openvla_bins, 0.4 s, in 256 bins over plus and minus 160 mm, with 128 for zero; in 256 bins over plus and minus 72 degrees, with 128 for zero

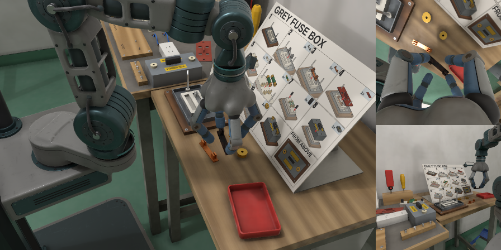R 82 21 768, 3 74 67, 19 65 -73, 60, tips 0 -40 157, 33 0 156, 0 40 157, -34 0 156. Base. Camera 633, 0 -76 -65

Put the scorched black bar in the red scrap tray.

149 183 86 128 130 133 73 128 128 128 128 128 128 128 128 128 128 128 128 128 128 128
